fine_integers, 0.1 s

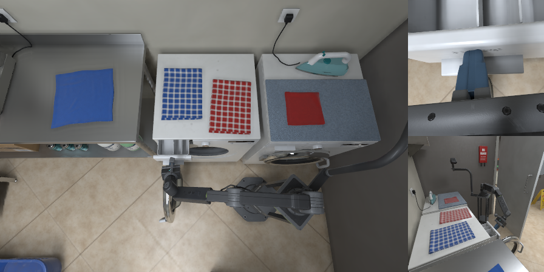R 583 295 805, 59 -49 -64, -64 -77 0, 0. Camera 339 299 1957, 19 -20 -96, -71 -70 0
58332,29511,80539,24576,-8887,11421,0

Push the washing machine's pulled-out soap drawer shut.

61077,26735,80439,24585,-8920,11440,16
